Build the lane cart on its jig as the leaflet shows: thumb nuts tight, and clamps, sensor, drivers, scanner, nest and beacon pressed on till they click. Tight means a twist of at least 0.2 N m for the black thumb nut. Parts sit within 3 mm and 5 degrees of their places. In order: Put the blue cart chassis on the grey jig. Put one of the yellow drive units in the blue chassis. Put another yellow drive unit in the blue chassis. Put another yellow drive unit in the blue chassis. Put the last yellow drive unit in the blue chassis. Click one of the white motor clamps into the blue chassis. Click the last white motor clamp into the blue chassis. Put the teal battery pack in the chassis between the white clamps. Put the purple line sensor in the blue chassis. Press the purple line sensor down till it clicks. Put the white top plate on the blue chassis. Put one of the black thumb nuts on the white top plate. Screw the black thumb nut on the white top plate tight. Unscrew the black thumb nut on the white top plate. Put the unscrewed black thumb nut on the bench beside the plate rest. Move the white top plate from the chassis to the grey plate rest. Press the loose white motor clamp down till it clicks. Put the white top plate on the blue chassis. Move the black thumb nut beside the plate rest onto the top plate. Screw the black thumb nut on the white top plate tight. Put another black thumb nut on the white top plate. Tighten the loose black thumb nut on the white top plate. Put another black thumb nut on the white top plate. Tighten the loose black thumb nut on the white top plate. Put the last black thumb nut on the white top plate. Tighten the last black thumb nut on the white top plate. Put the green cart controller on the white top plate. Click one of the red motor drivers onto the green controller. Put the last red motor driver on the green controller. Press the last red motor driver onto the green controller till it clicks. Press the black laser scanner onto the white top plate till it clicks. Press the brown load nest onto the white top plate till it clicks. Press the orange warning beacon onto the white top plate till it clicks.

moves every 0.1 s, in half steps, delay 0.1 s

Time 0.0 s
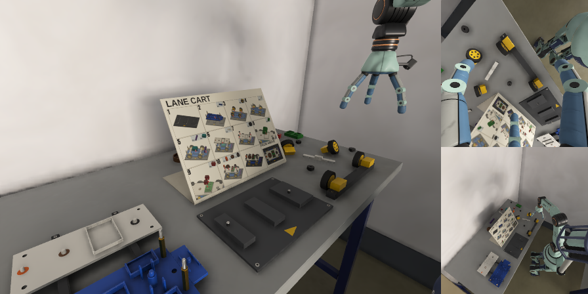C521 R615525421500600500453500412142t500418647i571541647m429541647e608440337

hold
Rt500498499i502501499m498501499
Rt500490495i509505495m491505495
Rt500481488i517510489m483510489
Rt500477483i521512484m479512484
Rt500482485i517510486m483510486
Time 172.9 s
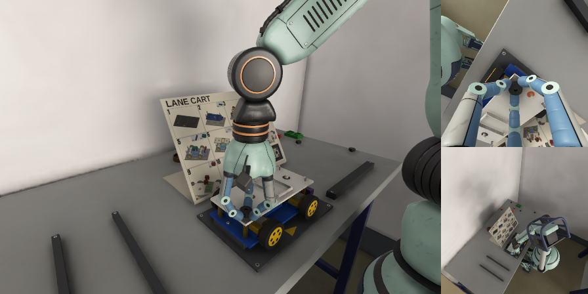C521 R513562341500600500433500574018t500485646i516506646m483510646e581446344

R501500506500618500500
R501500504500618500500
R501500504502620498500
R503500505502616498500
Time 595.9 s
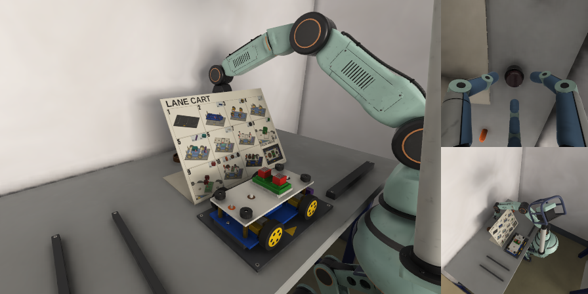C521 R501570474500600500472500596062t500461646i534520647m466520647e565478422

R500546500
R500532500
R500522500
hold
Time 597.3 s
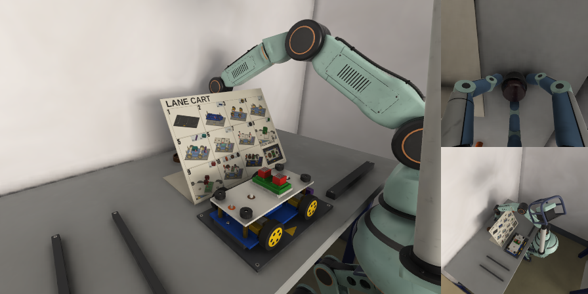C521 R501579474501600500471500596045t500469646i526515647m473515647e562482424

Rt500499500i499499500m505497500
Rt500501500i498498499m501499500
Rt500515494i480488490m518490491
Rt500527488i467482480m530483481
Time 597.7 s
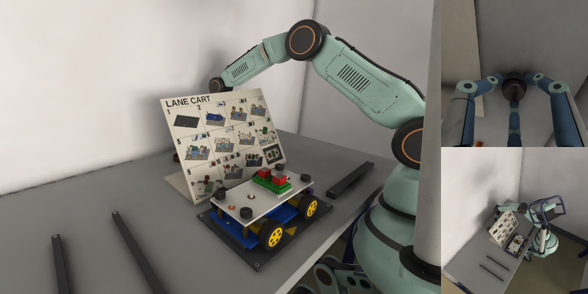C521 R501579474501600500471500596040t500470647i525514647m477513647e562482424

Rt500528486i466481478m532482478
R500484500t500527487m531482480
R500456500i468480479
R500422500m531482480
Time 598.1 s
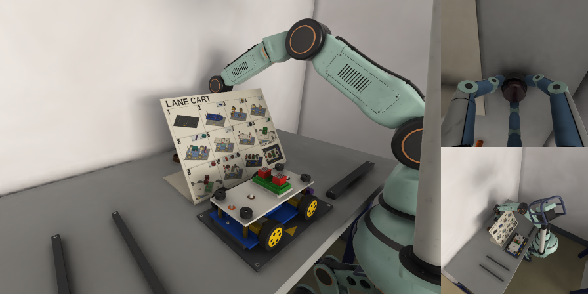C521 R501575474501600500471500596036t500473646i523514646m478512646e563480423

R500394500500502500500
R500376498t500528486i466479476m533481477
R501370496500502500500t500531483i462477472m536479473
R506376493t500534481i459475467m539477469
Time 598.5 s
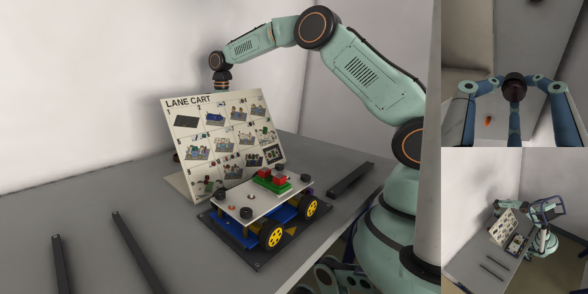C521 R502553474500600500472500596036t500473646i523514646m478512646e567475420

R508376489500502500500t500535479i458474464m540477466
R511392486i458474465
R511416486
R511436486498502498500
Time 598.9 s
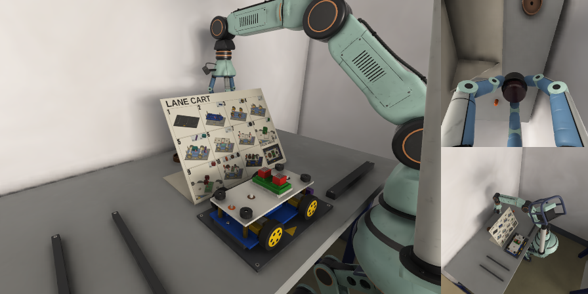C521 R504528472500600501473499596036t500473645i523514646m479513645e570470416

R511442486
R522442474
R538430455500502500500
R548436445
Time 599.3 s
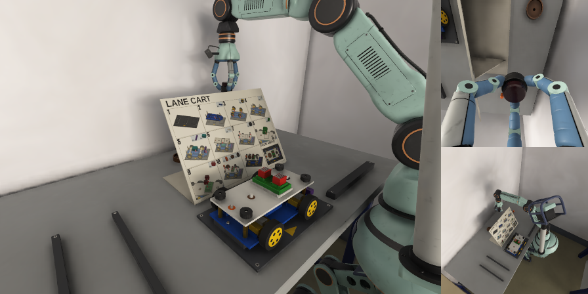C521 R508514467500600500474500597036t500473645i523514646m479513645e573466414

R545464448500502500500
R538488453
R534500454498502498500
R537510438
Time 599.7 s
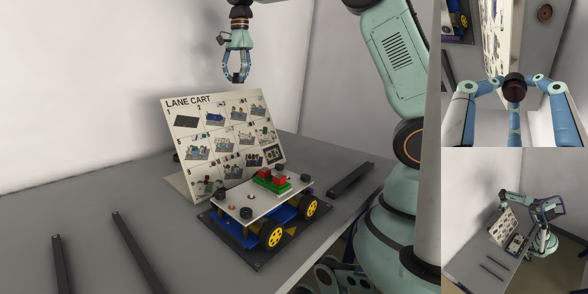C521 R517507455500600501476499597036t500473645i523514646m479513645e585455404

R546522416i459473465m540476467
R550532396500502500500
R545540389500504500500
R539546388
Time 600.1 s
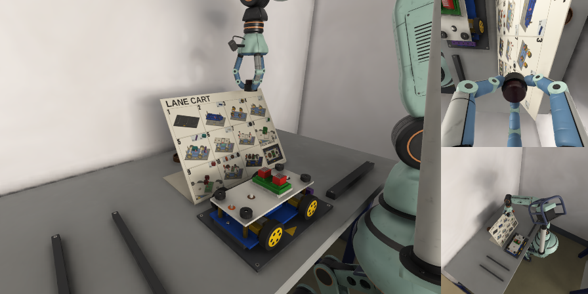C521 R527513436500600501477499597036t500473645i523514646m479513645e599447392

R536548387498502500500
R534550386
R534552386498502500500
R533554388498504500500
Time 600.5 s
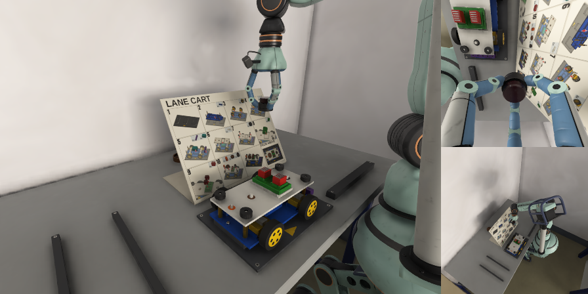C521 R535524411501600502479498598036t500473645i523514646m479513645e614444385

R531554390
R530564396496502499500
R525580409496502499500
R518590432
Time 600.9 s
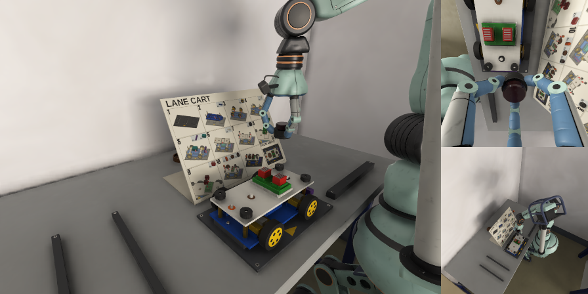C521 R542538388501600501481499598036t500473645i523514646m479513645e622444386

R510586461498502502500
R503566484
R501542494
R500522498
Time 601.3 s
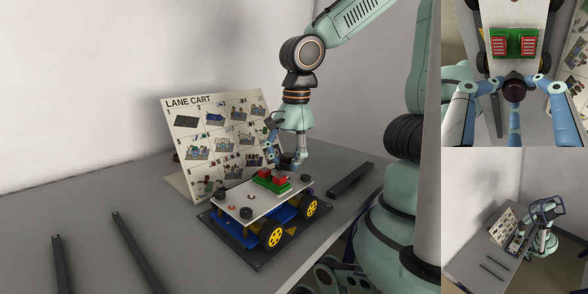C521 R544555381501600501482499598036t500473645i523514646m479513645e617444387

hold
hold
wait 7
R500502500
R500508500500500502500t500535480i459472464
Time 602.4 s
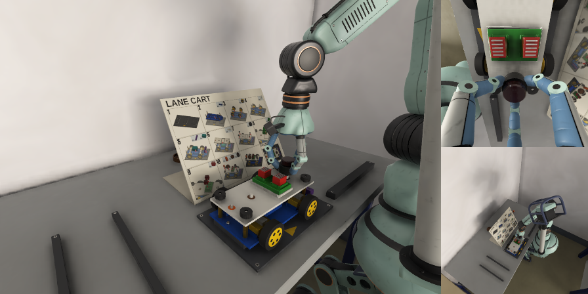C521 R544556380501600500482500598036t500473645i523514646m479513645e615444387

R500510500
R500512500500500502500
R500512500
R500510500t500532482i461474468m536477471
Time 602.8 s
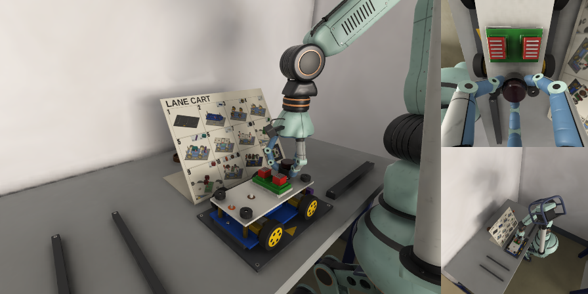C521 R544558380499600500482500598036t500473645i523513646m479513645e614444387

R500510500t500527487i466477476m531480479
R500510500
R500510500t500531484i463475471m535479474
R500512500t500534481i460474467m538477470
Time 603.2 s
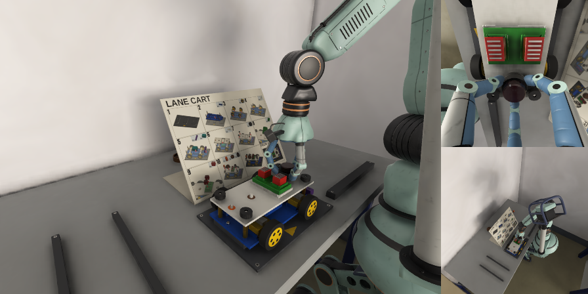C521 R544561380499600500482500598036t500473646i523513646m479512646e612445387

R500516500t500535479i458473464m539476467
R500520500m539476468
R500522500i457476465m540477467
R500526500
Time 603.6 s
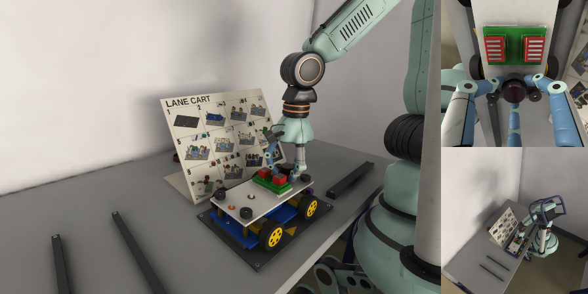C521 R544561380499600500482500598036t500473645i523513646m479512645e612444387

R498500500
hold
hold
hold
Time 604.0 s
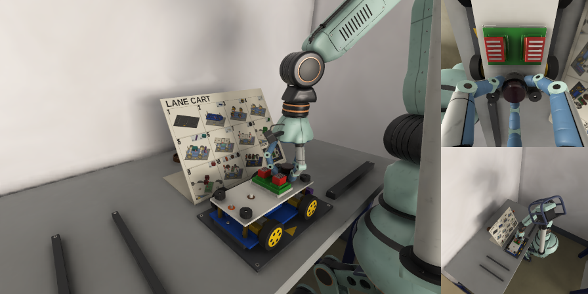C521 R544561380499600500482500598036t500473645i523514646m479513645e612445387

hold
hold
R502498500
R502496500
hold
hold
R500498500
R500500500
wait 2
Rt500519492i475485487m523486487
Rt500499500i499500500m501500500
Rt500498500i501501500m499501500
Rt500496500i503502500m497502500
Rt500495500i505503500m493504500
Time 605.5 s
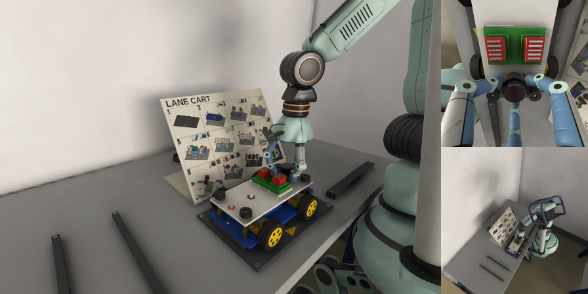C521 R544561380499600500482500598040t500471645i525515647m478514646e612445387

Rt500493501i506503500m492504501
Rt500497501i504502500m494503501
hold
Rm499500500
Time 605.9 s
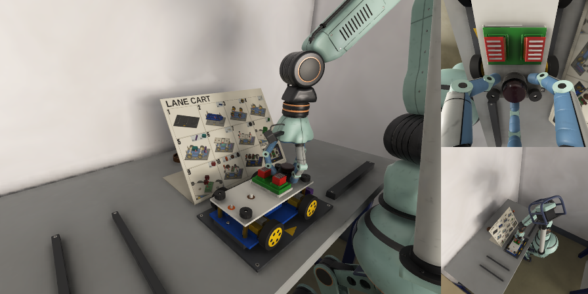C521 R544561380499600500482500598054t500465646i530518647m470518647e612445387

R500498500
hold
R500496500
R500480500
R500456500
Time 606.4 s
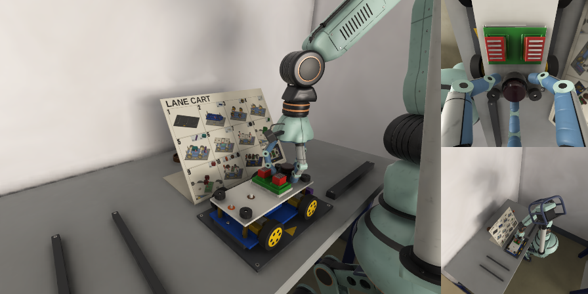C521 R544561380499600500482500598054t500465646i530518647m470518647e613445387

R499446506
R492448517
R478464538
R460484565498498500500
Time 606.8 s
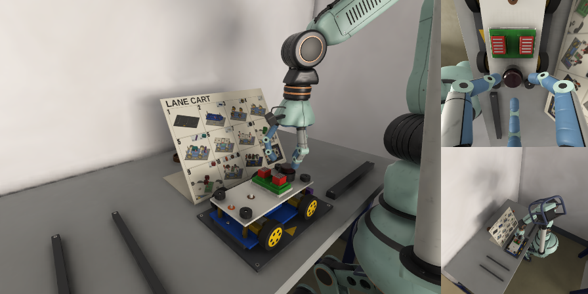C521 R544550382499600500482500598054t500465646i530518647m470518647e619444387

R449498588
R443502599502498498500
R448504595502496498500
R457506579
